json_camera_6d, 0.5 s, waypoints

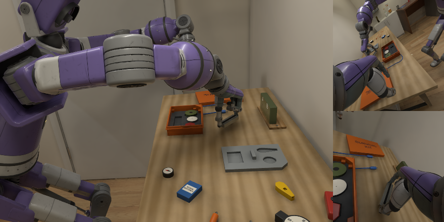R 200 23 910, 11 91 41, 75 -35 57, 48, tips 15 5 125, 15 91 126, 6 44 63, -10 42 56. L 91 -149 1185, 11 91 41, -5 -40 91, 22, tips 16 -21 125, 15 -72 126, 7 -43 74, -10 -40 66. Base. Camera 451, -11 -91 -41
{"right": {"position": [0.200, 0.023, 0.910], "rotation": [-0.657, -0.241, 0.715, 0.746, -0.345, 0.569], "gripper": 0.048, "thumb": [0.015, 0.005, 0.125], "index": [0.015, 0.091, 0.126], "middle": [0.006, 0.044, 0.063], "ring": [-0.010, 0.042, 0.056]}, "left": {"position": [0.091, -0.149, 1.185], "rotation": [-0.993, 0.121, 0.003, -0.046, -0.403, 0.914], "gripper": 0.022, "thumb": [0.016, -0.021, 0.125], "index": [0.015, -0.072, 0.126], "middle": [0.007, -0.043, 0.074], "ring": [-0.010, -0.040, 0.066]}, "base": [0.000, 0.000, 0.000]}

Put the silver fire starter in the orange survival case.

{"right": {"position": [0.199, 0.013, 0.905], "rotation": [-0.656, -0.241, 0.715, 0.747, -0.344, 0.569], "gripper": 0.032, "thumb": [0.016, 0.017, 0.124], "index": [0.016, 0.078, 0.126], "middle": [0.006, 0.045, 0.063], "ring": [-0.010, 0.043, 0.056]}, "left": {"position": [0.091, -0.149, 1.185], "rotation": [-0.993, 0.121, 0.003, -0.046, -0.403, 0.914], "gripper": 0.022, "thumb": [0.015, -0.021, 0.125], "index": [0.015, -0.071, 0.126], "middle": [0.007, -0.043, 0.074], "ring": [-0.010, -0.040, 0.066]}, "base": [0.000, 0.000, 0.000]}
